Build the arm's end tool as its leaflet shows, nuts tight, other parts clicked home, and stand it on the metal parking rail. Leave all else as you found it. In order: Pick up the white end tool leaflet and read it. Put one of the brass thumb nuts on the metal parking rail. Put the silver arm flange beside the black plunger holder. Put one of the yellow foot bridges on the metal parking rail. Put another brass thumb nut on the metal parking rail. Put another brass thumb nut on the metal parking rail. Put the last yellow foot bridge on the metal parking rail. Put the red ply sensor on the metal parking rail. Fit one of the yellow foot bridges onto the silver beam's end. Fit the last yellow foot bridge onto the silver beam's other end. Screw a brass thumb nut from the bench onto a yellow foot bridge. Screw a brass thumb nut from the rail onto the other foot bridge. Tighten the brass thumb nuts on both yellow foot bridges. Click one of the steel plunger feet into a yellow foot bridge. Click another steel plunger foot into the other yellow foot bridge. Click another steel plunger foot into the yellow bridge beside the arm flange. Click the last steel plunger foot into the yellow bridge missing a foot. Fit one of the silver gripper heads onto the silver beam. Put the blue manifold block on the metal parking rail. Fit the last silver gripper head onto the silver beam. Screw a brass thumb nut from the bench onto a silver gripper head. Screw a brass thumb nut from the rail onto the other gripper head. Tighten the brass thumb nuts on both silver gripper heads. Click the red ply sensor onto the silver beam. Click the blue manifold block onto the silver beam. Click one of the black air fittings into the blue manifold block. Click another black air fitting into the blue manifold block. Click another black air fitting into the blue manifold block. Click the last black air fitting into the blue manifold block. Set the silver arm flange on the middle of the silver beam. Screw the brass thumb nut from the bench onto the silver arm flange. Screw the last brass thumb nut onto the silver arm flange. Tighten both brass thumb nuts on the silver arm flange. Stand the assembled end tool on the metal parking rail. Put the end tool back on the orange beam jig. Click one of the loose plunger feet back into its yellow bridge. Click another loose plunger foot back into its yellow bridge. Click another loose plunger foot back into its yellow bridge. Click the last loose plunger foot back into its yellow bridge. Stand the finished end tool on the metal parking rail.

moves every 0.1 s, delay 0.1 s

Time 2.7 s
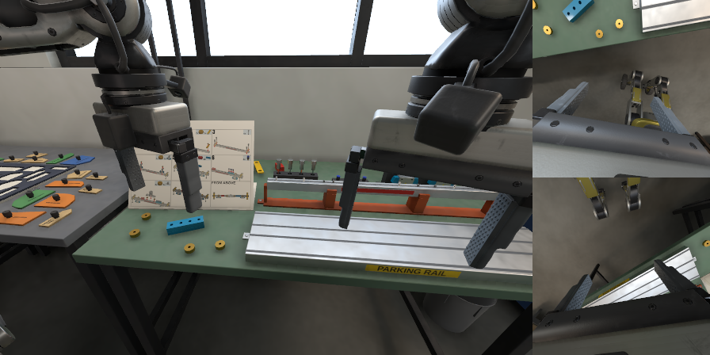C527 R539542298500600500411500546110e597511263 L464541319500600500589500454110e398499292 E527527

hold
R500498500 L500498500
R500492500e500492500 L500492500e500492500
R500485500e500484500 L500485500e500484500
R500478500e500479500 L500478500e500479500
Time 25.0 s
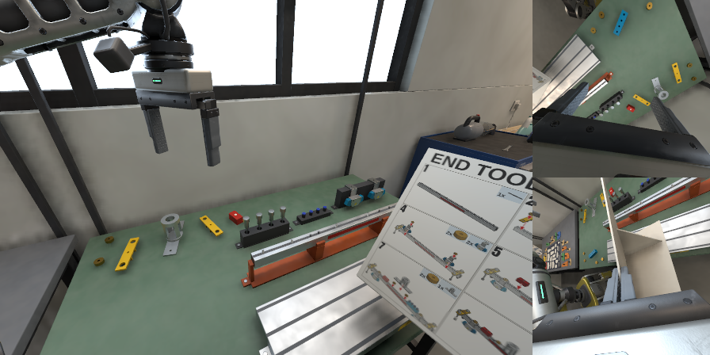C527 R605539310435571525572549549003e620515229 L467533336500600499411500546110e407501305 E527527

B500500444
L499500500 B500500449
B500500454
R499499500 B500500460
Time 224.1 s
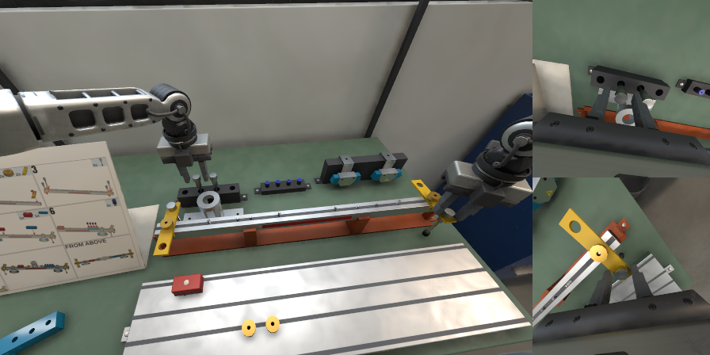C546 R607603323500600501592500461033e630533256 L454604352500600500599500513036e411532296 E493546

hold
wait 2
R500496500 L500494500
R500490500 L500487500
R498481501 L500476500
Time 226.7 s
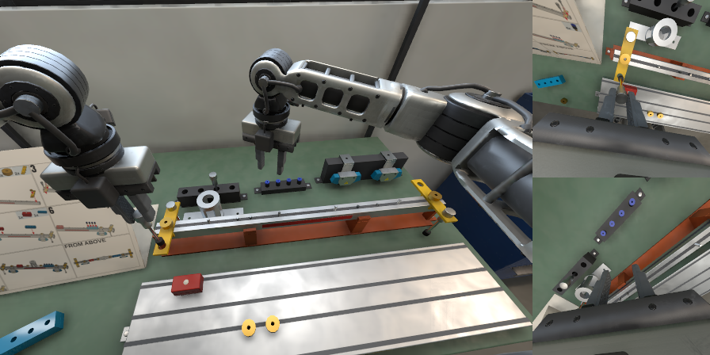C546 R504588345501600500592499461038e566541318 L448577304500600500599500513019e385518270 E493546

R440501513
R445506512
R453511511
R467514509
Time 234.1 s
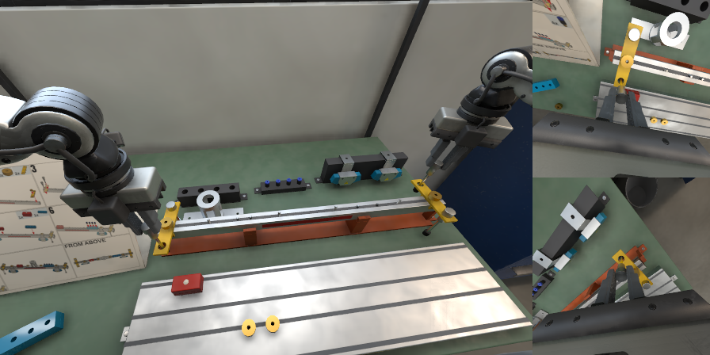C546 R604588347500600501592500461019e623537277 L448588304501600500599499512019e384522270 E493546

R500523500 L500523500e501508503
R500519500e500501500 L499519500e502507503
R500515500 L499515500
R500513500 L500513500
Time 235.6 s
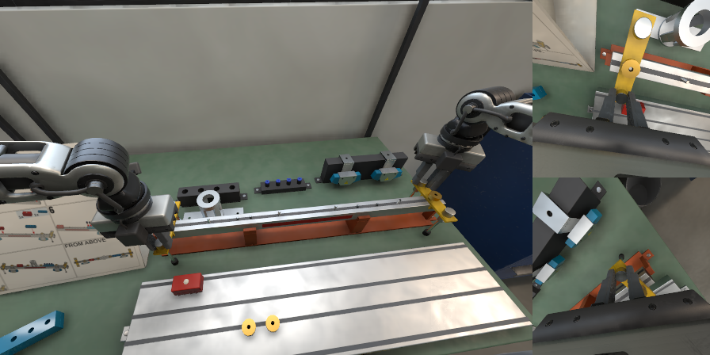C546 R604603347500600501592500461019e623539278 L447603304500600500599500513019e385528273 E493546

R500498500
L500498500
hold
hold
R500498500500500500514 L500498500500500500515
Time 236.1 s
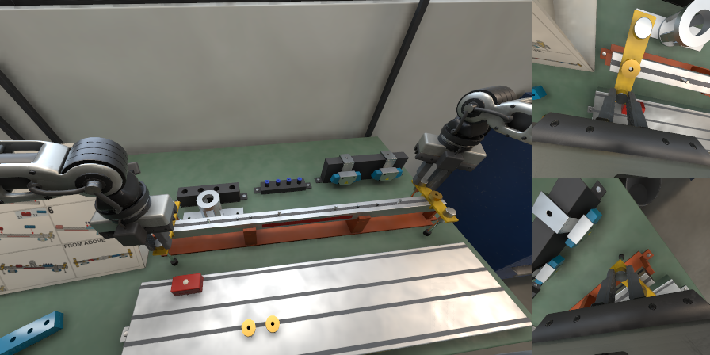C546 R604602347500600501592500461019e623539277 L447602303501600500599499513019e385528272 E493546

L500498500500500500514
hold
hold
R500498499 L500498500
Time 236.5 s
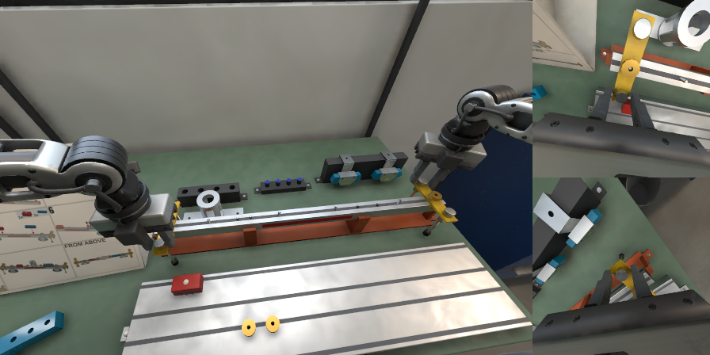C546 R604602347500600501592500461033e623539278 L447602304501600500599499513033e385528273 E493546

R500494499 L500494499
R499489500500499500500 L499486498500498500500
R497485502500496500500 L496477497500495500500
R493484505500489500500 L487472493500487500519
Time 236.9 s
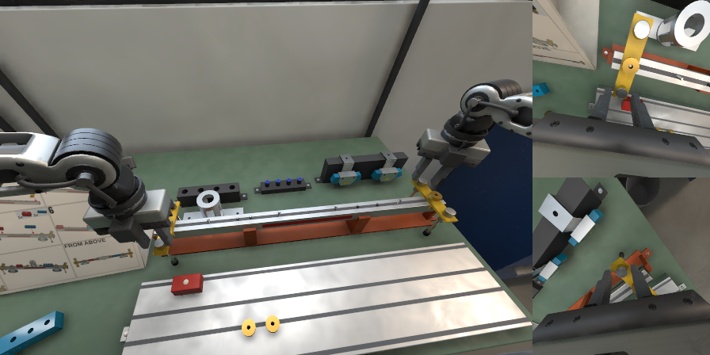C546 R604599347500600501593500462033e623539277 L447598303501600500599499515033e384527272 E493546

R486488509500480500500 L474474486500476500500
R480495513500472500529 L461481478500466500500
R476500517500465500500 L451491472500460500500
R474502519500461500500 L445497468500458500500
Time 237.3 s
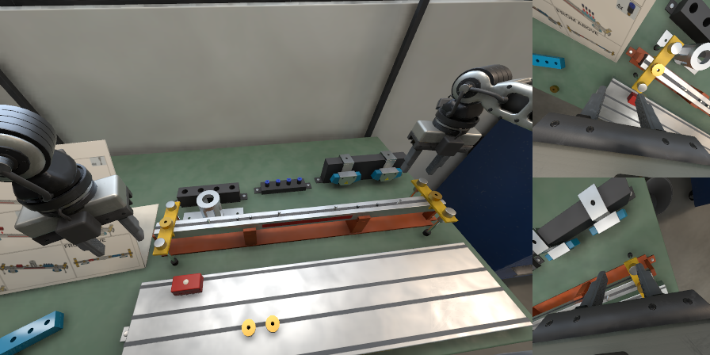C546 R597595352500600501600500494062e621539282 L434588296501600501586499551052e377525257 E493546

R473503519500460499500 L443500467499458501500
R473503518500460499500 L445503468499458501500
R473504518500460500500 L447509469499457501500
R473503519500460500500 L452520472499457501500e511518441
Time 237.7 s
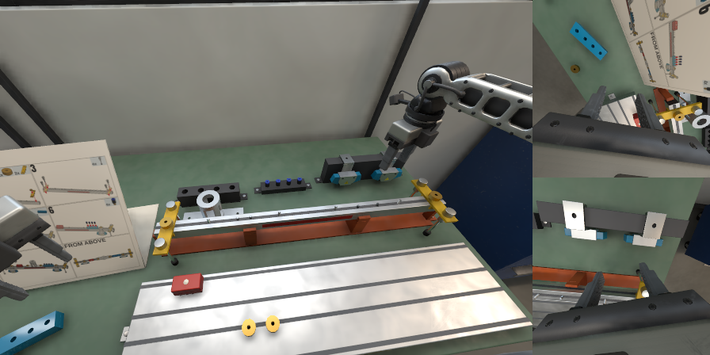C546 R587596359500600500589500545062e614541291 L414588284501600501546499589052e372533224 E493546

R473503519500460500500 L459534477499458500500e512514455
R474503519500460500500 L466545481500459500500e512510469
R474504519500460500500 L470550483499460501500
R474503518501462500500 L476543486500466501500
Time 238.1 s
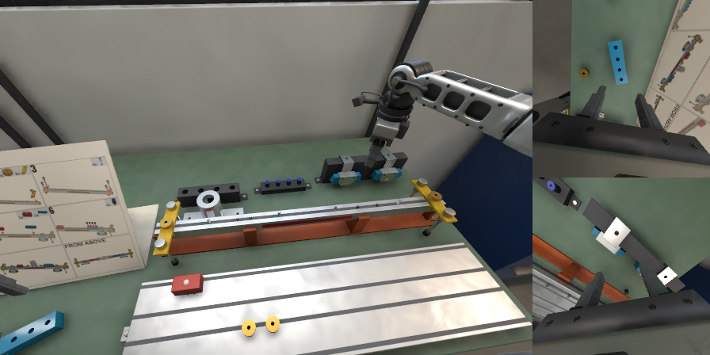C546 R574598368500600500542500591062e604542301 L394604272501600500477500597052e377539204 E493546

R475503517501464500500 L483531490500476501500
R480502514500470500500 L491517495500487501500
R486502510500478500500 L497507498500495500500
R492501506500487500500
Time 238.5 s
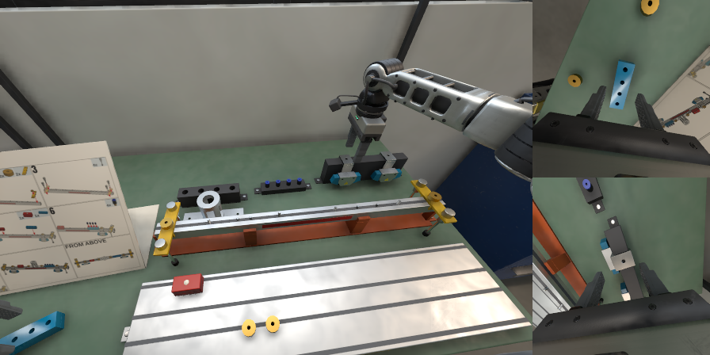C546 R565599374500600500495500600062e594542308 L388616269500600500449500586052e378539201 E493546

hold
L500500500
hold
hold
R500504500 L500503500
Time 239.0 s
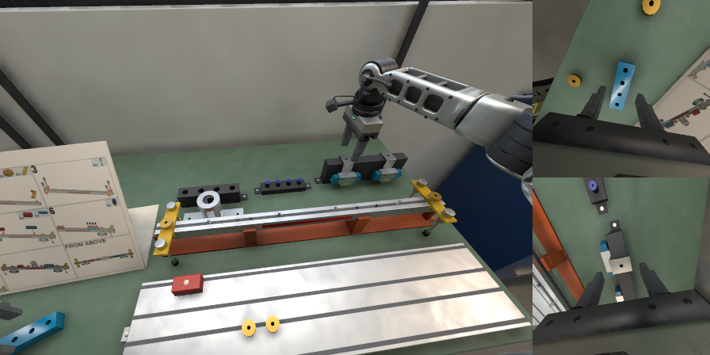C546 R563599375500600500488500599062e592542309 L388616269500600500449500586052e378539201 E493546

R500509500 L500508500
R499515499 L500514500
R499518499 L500518500
R499517500 L501517500e495494512
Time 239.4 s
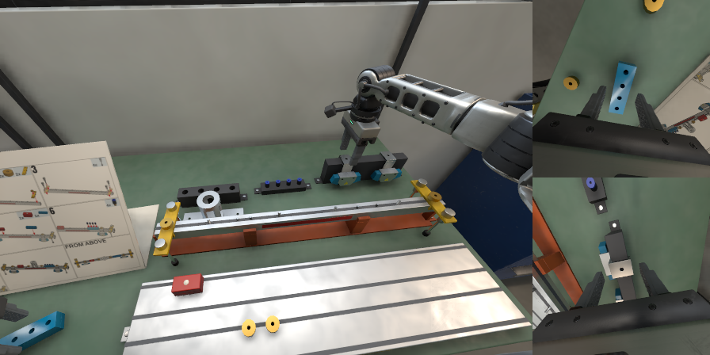C546 R563604375500600500488500599062e592544309 L388621269500600500449500586052e377539202 E493546

R500515500 L501514500e495492512
R500510500 L500509500500499500500
R500504500 L500504500
L500502500
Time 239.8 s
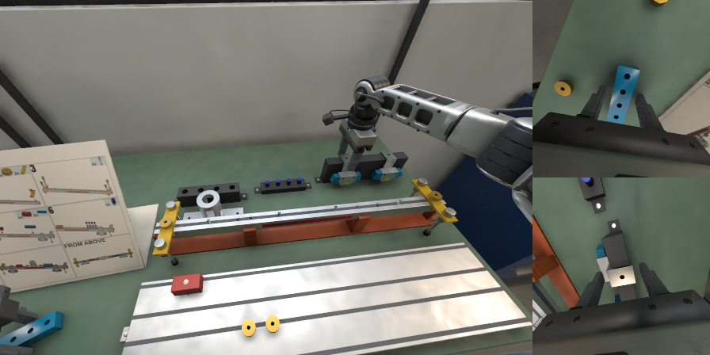C546 R563608375500600500488500599062e591546309 L388625269500600500448500585052e376536207 E493546

hold
hold
R500500500500501500460 L500500500500500500460
R500500500500501500460 L500500500500500500460
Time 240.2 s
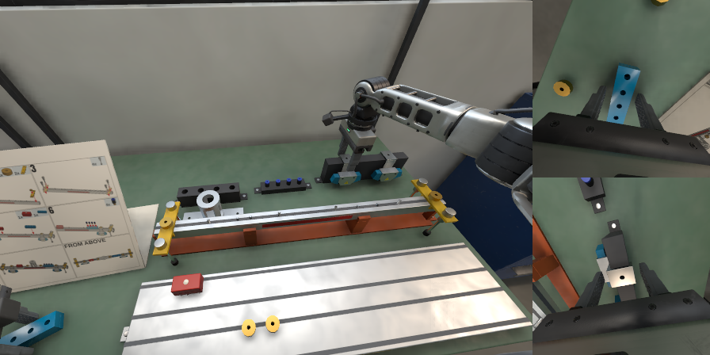C546 R563609375500600500488500599061e591546309 L388626269500600500448500585050e376536207 E493546

R500500500500500500460 L500500500500500500466
R500500500500500500490
R500500500500500500490
R500500500500500500490
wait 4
R500496500
R500491500
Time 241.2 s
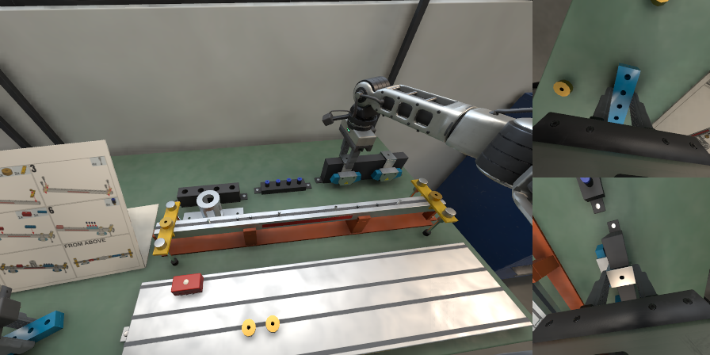C546 R563609375500600500488500599041e591546309 L388626269500600500448500585030e376536207 E493546

R500482500
R499475499
R494466496
R488461493
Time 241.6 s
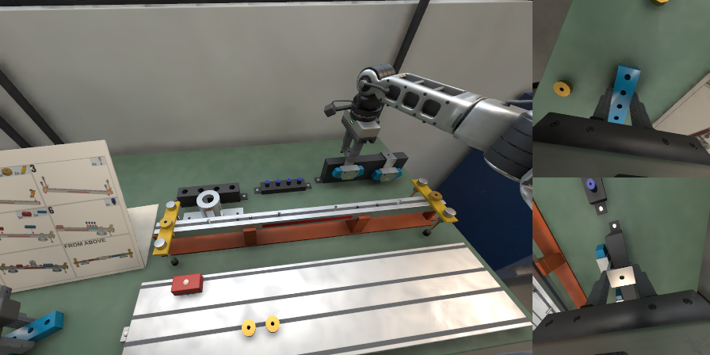C546 R563602375500600500488500599041e592544309 L388626269500600500448500585030e376536207 E493546

R480456488
R474456483e502480500
R466464478
R458476474
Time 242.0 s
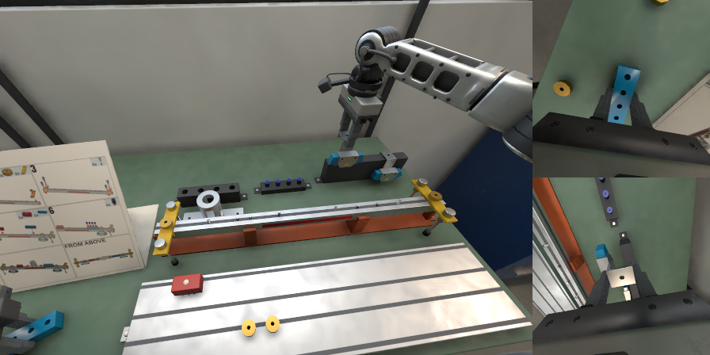C546 R553582369500600501489499599041e593537309 L388626269500600500448500585030e375536207 E493546

R452488470
R448496467
R447500466
R446500466
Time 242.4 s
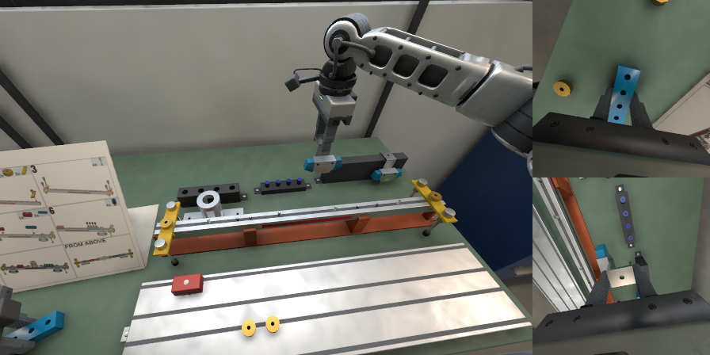C546 R532578356500600501488500599041e589535311 L388626269500600500448500585030e375536207 E493546

R446500466
R447500466500499500500
R447500466
R447499466
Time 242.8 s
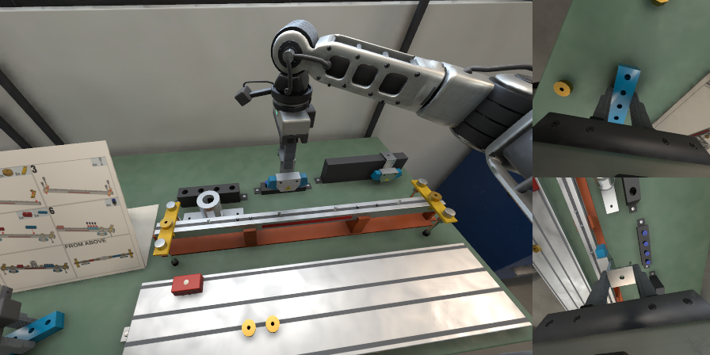C546 R510578341500600501488499599041e578536315 L388626269500600500448500585030e375536207 E493546

R447499466
R448500467
R449504468
R453508470
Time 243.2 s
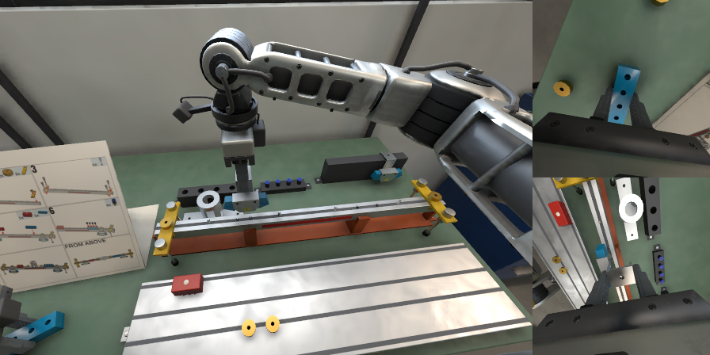C546 R487578327501600501488499599041e560535319 L388626269500600500448500585030e375536207 E493546

R463517476
R475524484
R487527492
R495525497
